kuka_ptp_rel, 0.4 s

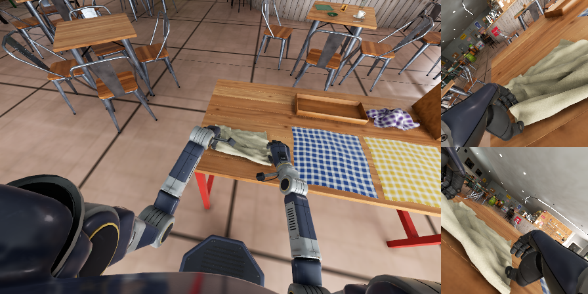R joints -4 0 -1 88 21 -17 -22, 563 -124 28, 56 12 -82, 81 17 57, 27, tips 15 26 124, 21 68 125, 4 68 125, -12 68 122, -28 71 109. L joints 4 18 -18 86 -5 -62 16, 565 132 28, 9 0 -100, -100 1 -9, 33, tips 15 -23 124, 21 -71 125, 4 -71 125, -13 -72 122, -28 -74 110. Torso joints 589. Base. Head 12 54. Camera 104 14 660, 57 12 -81, 20 -98 0

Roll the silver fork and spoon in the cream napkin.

R: PTP_REL {A1 0.30, A2 -0.73, A3 -0.12, A4 4.70, A5 -7.46, A6 -6.09, A7 7.69}
R: GRIP(30.9)
R: SET_thumb({thumb_x -0.1, thumb_y -1.1, thumb_z 0.0})
R: SET_index({index_x 0.0, index_y 1.4, index_z 0.0})
R: SET_middle({middle_x 0.0, middle_y 1.1, middle_z 0.0})
R: SET_ring({ring_x 0.0, ring_y 1.4, ring_z 0.0})
R: SET_little({little_x 0.0, little_y 1.1, little_z 0.0})
L: PTP_REL {A1 0.41, A2 0.88, A3 0.38, A4 2.38, A5 0.87, A6 -3.11, A7 -1.15}
L: GRIP(38.7)
L: SET_thumb({thumb_x 0.9, thumb_y 0.6, thumb_z 0.0})
L: SET_index({index_x 0.0, index_y -1.1, index_z 0.0})
L: SET_middle({middle_x 0.0, middle_y -1.1, middle_z 0.0})
L: SET_ring({ring_x 0.0, ring_y -1.2, ring_z 0.0})
L: SET_little({little_x -0.1, little_y -1.1, little_z 0.0})
